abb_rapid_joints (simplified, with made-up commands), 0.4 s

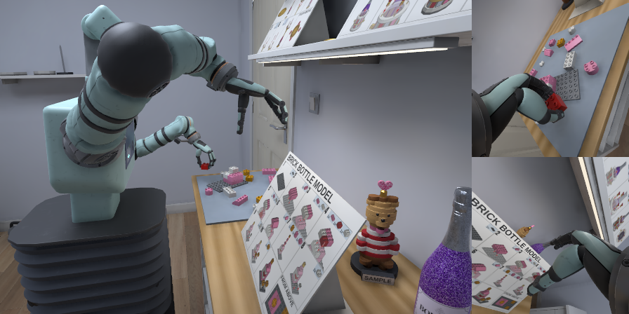R joints 121 87 -81 135 -148 123 -141, 413 -265 383, 16 -27 -95, 93 -27 24, 81, tips 13 -10 103, 18 89 104, 3 89 105. L joints -8 46 21 131 93 -99 21, 343 358 93, 0 1 -100, -89 45 0, 27, tips 13 -19 104, 18 -59 105, 3 -59 105. Torso joints 273. Base. Camera 228 -883 504, 19 94 -29, 98 -20 -2
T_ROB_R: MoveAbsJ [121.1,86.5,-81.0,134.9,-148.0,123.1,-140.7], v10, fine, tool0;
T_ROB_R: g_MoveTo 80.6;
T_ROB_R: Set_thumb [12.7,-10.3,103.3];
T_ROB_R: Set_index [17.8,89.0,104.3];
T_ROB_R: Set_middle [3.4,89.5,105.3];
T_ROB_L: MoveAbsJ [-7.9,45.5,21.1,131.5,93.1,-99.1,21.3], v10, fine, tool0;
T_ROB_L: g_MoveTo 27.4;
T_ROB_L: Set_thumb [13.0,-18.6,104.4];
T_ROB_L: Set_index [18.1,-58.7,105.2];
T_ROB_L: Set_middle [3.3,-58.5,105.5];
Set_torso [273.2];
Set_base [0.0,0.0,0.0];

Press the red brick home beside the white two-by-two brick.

T_ROB_R: MoveAbsJ [121.2,86.5,-81.0,134.8,-148.0,123.1,-140.7], v10, fine, tool0;
T_ROB_R: Set_thumb [12.6,-10.2,103.3];
T_ROB_L: MoveAbsJ [0.4,53.0,18.9,124.3,107.6,-101.6,12.6], v100, fine, tool0;
T_ROB_L: g_MoveTo 12.8;
T_ROB_L: Set_thumb [13.9,-26.2,102.5];
T_ROB_L: Set_index [18.1,-54.7,104.2];
T_ROB_L: Set_middle [3.3,-55.5,104.5];
